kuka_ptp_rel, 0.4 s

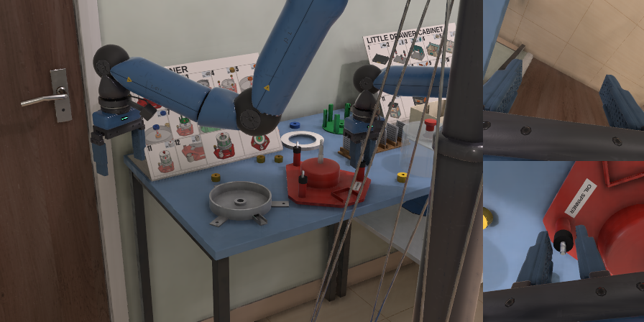R joints -23 -34 122 0 -87 50, 210 -159 65, 0 1 -100, 45 89 0, 30. L joints 23 18 93 0 -110 -23, 499 397 177, 0 0 -100, 0 100 0, 94. Torso joints 796. Base. Camera -515 1176 749, 59 -69 -42, -76 -65 -1

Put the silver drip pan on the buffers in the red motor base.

R: PTP_REL {A1 0.03, A2 -0.41, A3 2.13, A4 -0.01, A5 -1.70, A6 -0.02}
